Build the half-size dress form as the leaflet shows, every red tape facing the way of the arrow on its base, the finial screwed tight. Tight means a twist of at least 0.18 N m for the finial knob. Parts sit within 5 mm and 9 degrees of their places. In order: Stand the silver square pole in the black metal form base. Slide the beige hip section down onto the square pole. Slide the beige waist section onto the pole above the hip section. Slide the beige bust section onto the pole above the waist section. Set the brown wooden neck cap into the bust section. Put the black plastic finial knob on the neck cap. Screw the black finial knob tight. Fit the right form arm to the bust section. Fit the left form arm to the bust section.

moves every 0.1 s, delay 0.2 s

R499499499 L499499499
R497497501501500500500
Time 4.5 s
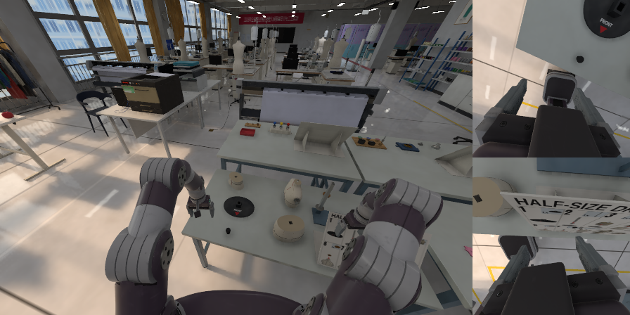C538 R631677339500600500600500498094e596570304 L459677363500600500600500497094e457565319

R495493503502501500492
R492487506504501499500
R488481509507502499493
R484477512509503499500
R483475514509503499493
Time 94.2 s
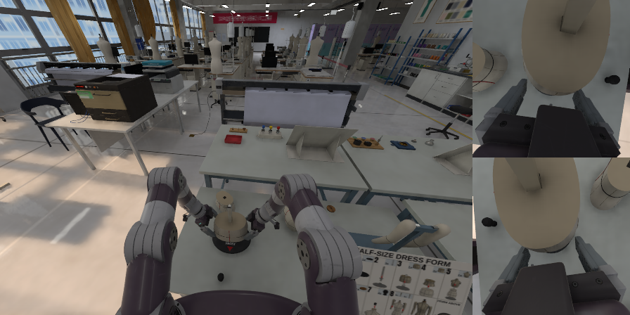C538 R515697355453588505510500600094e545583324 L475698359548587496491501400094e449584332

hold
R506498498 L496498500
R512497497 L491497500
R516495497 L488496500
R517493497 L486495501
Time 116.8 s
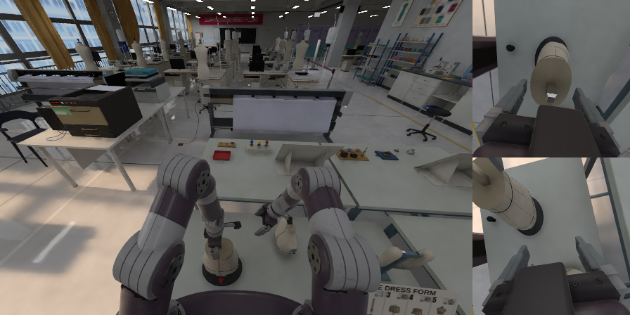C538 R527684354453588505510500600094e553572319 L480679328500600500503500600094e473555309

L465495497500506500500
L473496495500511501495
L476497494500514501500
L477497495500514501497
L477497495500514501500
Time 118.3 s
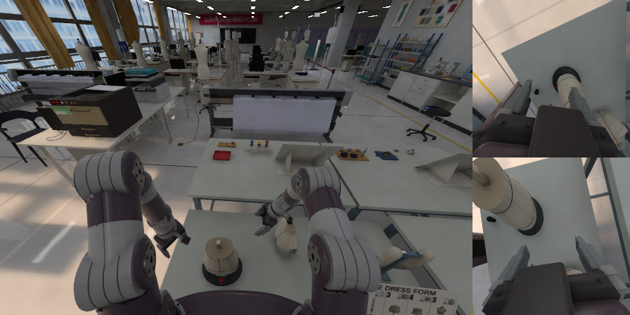C538 R528684354453588505510500600094e554572319 L438673323501600500562499578076e443549303

L485498495500514500495
L486499494500514501500
L486499494500514501500
L487499494500514500500
L489499495500514500495
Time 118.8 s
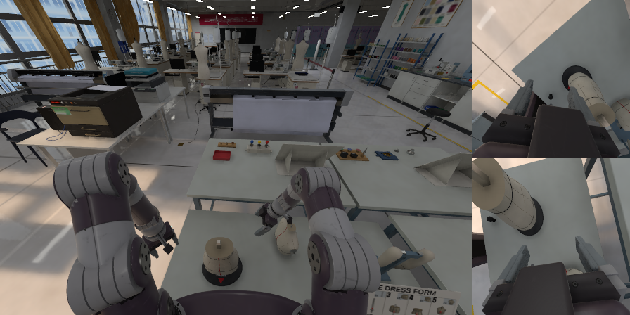C538 R528684354453588505510500600094e554572319 L429672321501600501581499558071e438549300

L490498495500514501500
L490498494500514501500
L491499494500513500500
L492499494500513500495
L494499493500514501500
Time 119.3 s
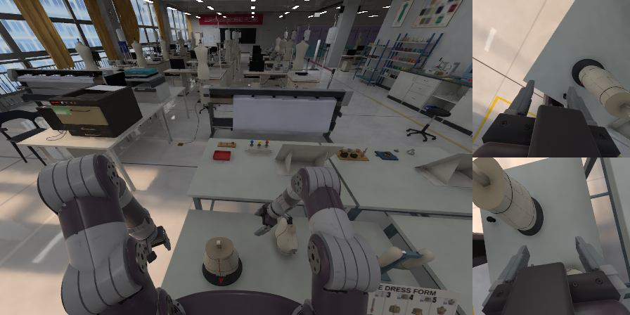C538 R528684354453588505510500600094e554572319 L423672318501600500594499534066e434549298

L496499493500514501500
L497499493500514500500
L498499493500513500496
L499499494500511500500
L500499495500509500500
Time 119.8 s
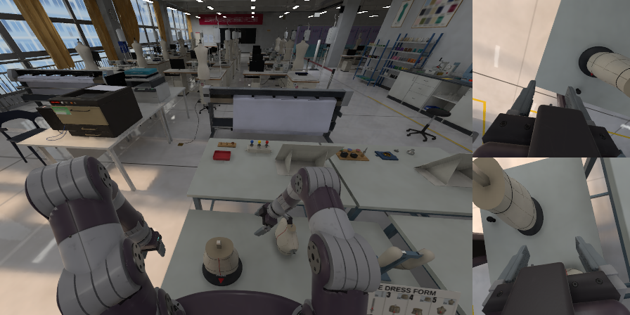C538 R528684354453588505510500600094e554572319 L419672315501600500600499508061e431548296

L500500496500506500500
L500500497500504500500
L501499498
hold
hold
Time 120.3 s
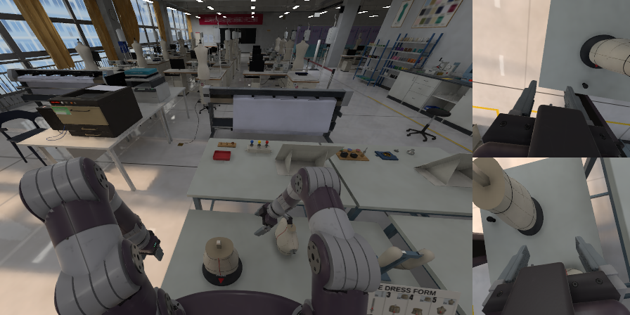C538 R528684354453588505510500600094e554572319 L419672313501600500600499492057e431548295

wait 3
R501499502501501500500
R503498509503504499500
R506497519506509499500
R511495528508513498500
R517493535510517496500
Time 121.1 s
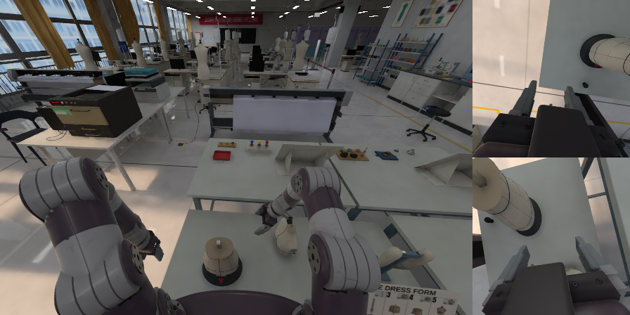C538 R528684357453588508513498599094e554572319 L419672313501600500600499492057e431548295

R525491539511522494500e501495499 Le500500499
R534489540511526493500
R543488535508529491500e502495498
R549488527506531490500
R551489516502532491500
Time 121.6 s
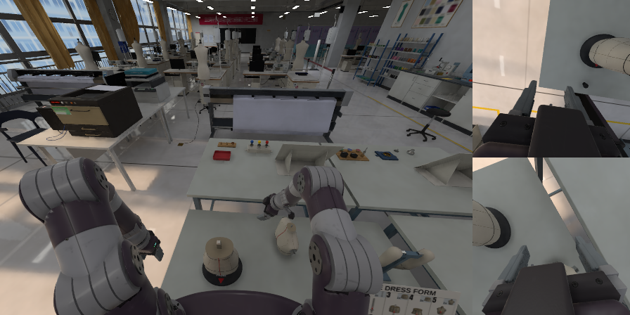C538 R539680376469587538545479587094e555571318 L419672313501600500600499492057e431548295

R551491503498534492500
R547495490493533494500e503494499 Le500500499
R547500478489531497500
R543505465484531500500e511500499
R531506463483526504500e505503496 Le500500501
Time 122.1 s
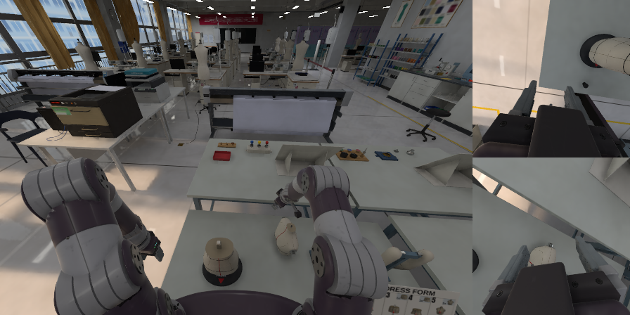C538 R565676383508589545582468548094e557569316 L419673313501600500600499492057e430549296

R517506463484522507500
R505503468486519510500
R497503474488515511500
R494500481491511510500
R493499486494507509500
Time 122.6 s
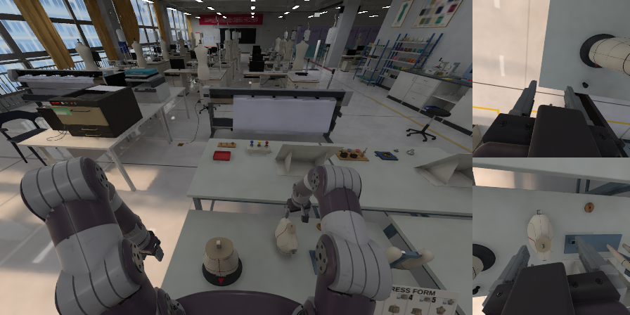C538 R579679365513599511598486511094e563568316 L419672313501600500600499492057e430548296

R495499491496504506500
R498499496498502503500
hold
hold
R499504499500500500497
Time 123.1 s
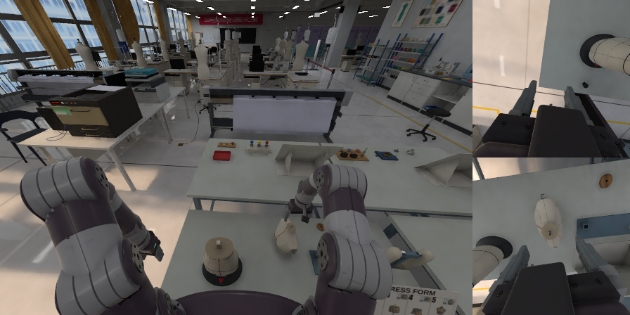C538 R576679359500600500600500499094e565568316 L419672313501600500600499492057e430548296

R499509499500499500493
R499513499
R500515499500499500495
R500516499
R499517498500499500496
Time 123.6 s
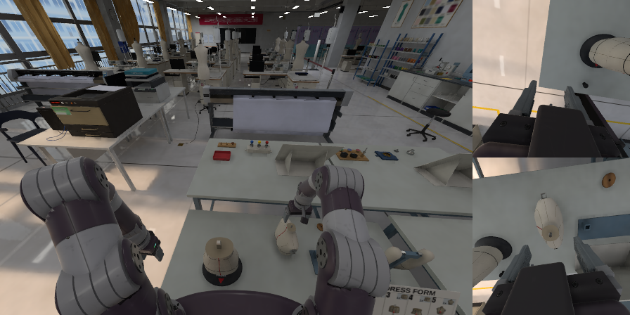C538 R576683359500600500600500500087e566571317 L419672313501600500600499492057e430548296

R499516499
R500516499500499500497
R500513499
R500510499501499500500
R500505499
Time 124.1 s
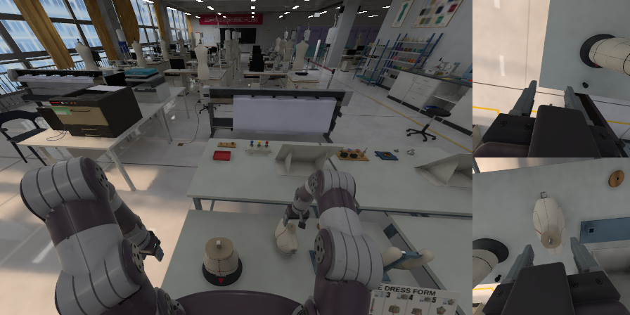C538 R576692359500600499600500502075e566577321 L419672313501600500600499492057e430548296

hold
hold
hold
R500501499
R500504500
R500505500
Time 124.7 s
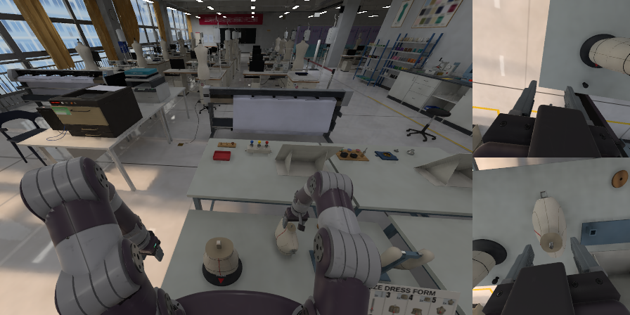C538 R576695358500600500600500503075e567579322 L419672313501600500600499492057e430548296

R500505499
R500505498
R500504498
R500504499
R500505499
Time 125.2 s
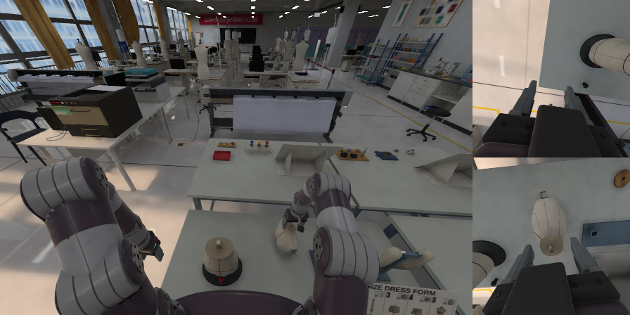C538 R576698359500600500600500503075e567582323 L419672313501600500600499492057e430548296

R500505499
R500505499
R500504499
R500504499
hold
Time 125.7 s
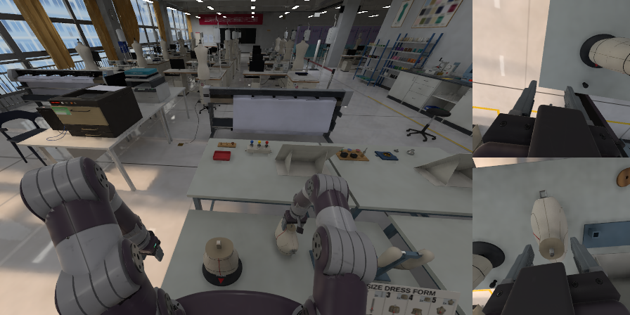C538 R575701358500600500600500503075e567584324 L419672313501600500600499492057e430548296

hold
hold
R500499499500500500460
R500499499500500500460
R500499499500500500460
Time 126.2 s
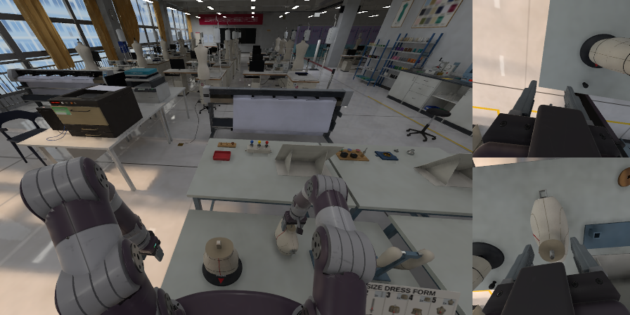C538 R575703358500600500600500503075e567585324 L419672313501600500600499492057e430548296

R500500499500500500460
R501500499500500500490
R500500499500500500490
R500500499500500500490
hold
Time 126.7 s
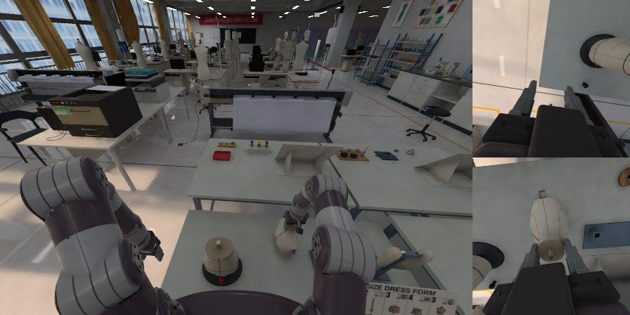C538 R576703359500600500600500502049e567585324 L419672313501600500600499492057e430548296

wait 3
R500498499 L500498499
R500494499e499496499 L500494499e501494501
R500487499e500490499 L500487499e500488501
R500480500e500482500 L500482498e500482502
R500474499e500477500 L500477498e500478501
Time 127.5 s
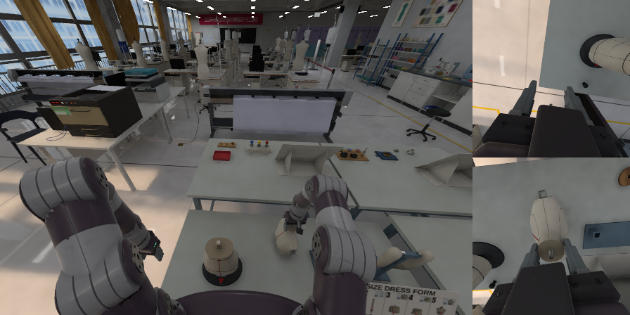C538 R575703358500600499600500503049e567585324 L419672313501600500600499492057e430548295

R500471499e500474499 L500473499e502475499
R500470499e500473498 L500471499e504474497
R500473499e500476499 L500475499e502476499
R500477499e500479500 L500479498e500480502
R500477500e500479500 L500478499e500479501
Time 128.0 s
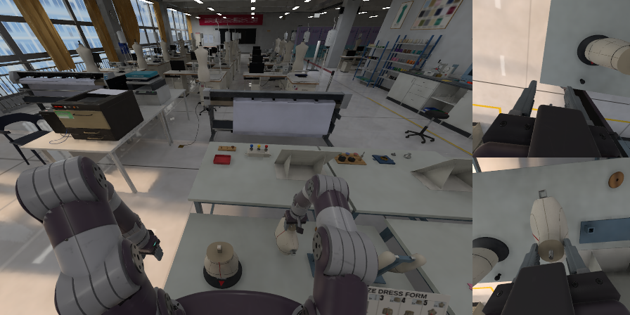C538 R575701358500600500600500503049e567584323 L419670313501600500600499492057e431547294

R500477499e500478500 L500478499e501478501
R500477499e500479501 L500479499e500480502
R500477499e500478501 L500478498e500479501
R500477499e500479500 L500478498e500479501
R500476498e500478500 L500477499e501479501
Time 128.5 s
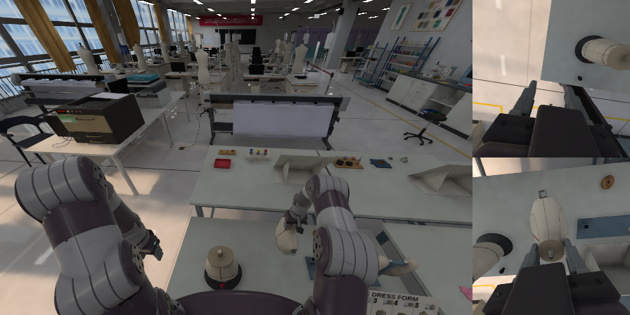C538 R575701358500600500600500503049e567584323 L419670313501600500600499492057e431547294

R500477498e500479500 L500479499e500480502
R500479499e500481501 L500480499e500480503
R500481499e501482502 L500482499e498482504
R500486499e501487502 L500487499e497486506
R500493499 L500494498
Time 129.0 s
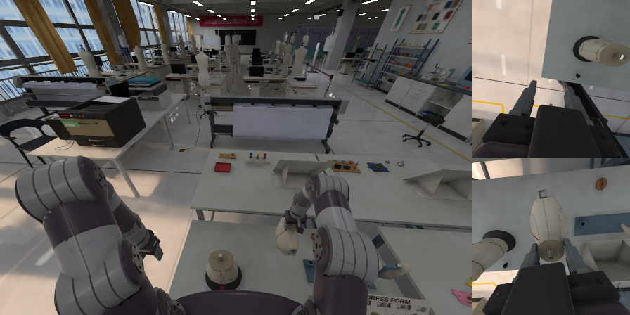C538 R575701358500600500600500503049e567584323 L419671313501600500600499492057e431547294

L500498498
hold
hold
hold
R499495498500499500500
